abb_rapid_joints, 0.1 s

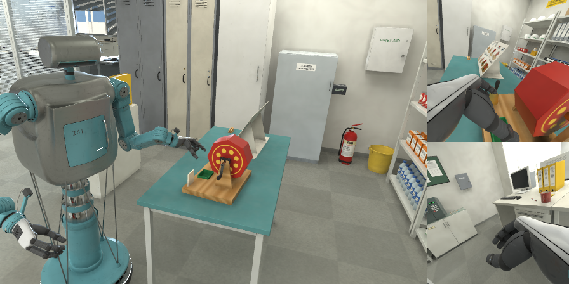R joints -21 51 6 115 27 -17 92, 462 -358 110, 54 66 -52, 77 -64 0, 24, tips 16 28 124, 21 67 125, 4 66 125. L joints 0 13 -2 127 -39 -82 121, 457 404 146, 81 16 -57, 20 -98 1, 64, tips 15 7 124, 15 -101 125, 7 -43 74. Torso joints 298. Base. Camera 1216 -743 756, -48 80 -37, 85 53 4
T_ROB_R: MoveAbsJ [-21.4,51.3,5.9,114.5,27.0,-17.5,92.1], vmax, fine, tool0;
T_ROB_R: g_MoveTo 23.8;
T_ROB_R: Set_thumb [15.5,27.6,124.3];
T_ROB_R: Set_index [21.3,66.6,125.0];
T_ROB_R: Set_middle [4.4,66.2,125.4];
T_ROB_L: MoveAbsJ [-0.3,13.4,-1.6,126.7,-38.9,-82.4,121.4], vmax, fine, tool0;
T_ROB_L: g_MoveTo 64.4;
T_ROB_L: Set_thumb [15.2,7.4,124.4];
T_ROB_L: Set_index [14.7,-100.6,125.3];
T_ROB_L: Set_middle [6.6,-43.4,74.2];
Set_torso [298.5];
Set_base [0.0,0.0,0.0];

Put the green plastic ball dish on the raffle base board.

T_ROB_R: MoveAbsJ [-21.4,51.4,6.0,114.6,27.0,-17.6,92.2], vmax, fine, tool0;
T_ROB_R: Set_thumb [15.5,27.1,124.3];
T_ROB_R: Set_middle [4.4,65.8,125.5];
T_ROB_L: MoveAbsJ [-0.6,13.6,-1.1,135.1,-38.2,-88.7,116.2], vmax, fine, tool0;
T_ROB_L: g_MoveTo 64.2;
T_ROB_L: Set_thumb [15.2,6.7,124.9];
T_ROB_L: Set_index [14.8,-100.1,125.5];
T_ROB_L: Set_middle [6.6,-43.4,74.3];
Set_base [0.0,0.2,0.0];
